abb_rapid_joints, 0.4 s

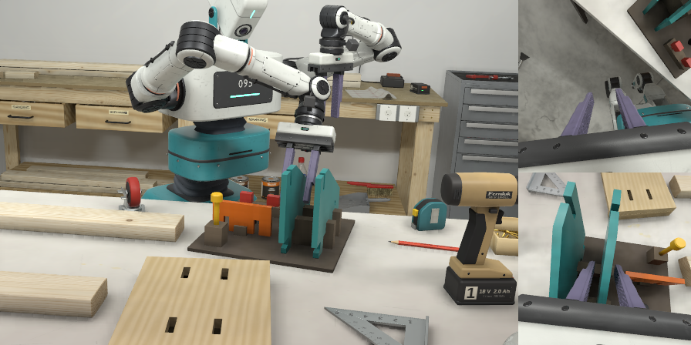R joints 119 10 -117 97 -87 92 -43, 494 -132 114, 31 -47 -83, -84 -55 0, 40. L joints 122 53 -80 129 128 -104 83, 273 194 229, 0 0 -100, 0 -100 0, 46. Torso joints 330. Base. Camera 1453 -1070 553, -73 63 -28, 65 76 3
T_ROB_R: MoveAbsJ [118.6,10.0,-117.0,97.3,-87.2,91.6,-43.5], vmax, fine, tool0;
T_ROB_R: g_MoveTo 40.4;
T_ROB_L: MoveAbsJ [121.7,53.3,-79.6,129.4,128.1,-103.9,82.6], vmax, fine, tool0;
T_ROB_L: g_MoveTo 46.0;
Set_torso [330.2];
Set_base [0.0,0.0,0.0];

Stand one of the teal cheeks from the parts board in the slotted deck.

T_ROB_R: MoveAbsJ [118.0,10.3,-117.5,97.3,-87.9,91.1,-43.5], vmax, fine, tool0;
T_ROB_R: g_MoveTo 0.4;
